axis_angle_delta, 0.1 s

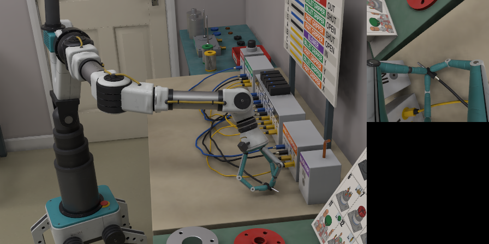R 433 -856 5, 11 -49 -86, -18 84 -51, 11, tips 0 -9 163, 13 5 166, -11 5 166. Base. Camera -253 -1905 877, 33 83 -45, 91 -40 -6

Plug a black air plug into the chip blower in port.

position: 0.0 0.0 1.3; rotation: -0.01 0.82 -0.57 0.1; gripper: 0.0; thumb: 0.0 1.0 -0.5; index: -1.9 -0.9 -1.1; middle: 1.8 -0.8 -1.1
base: 0.0 0.0 0.0
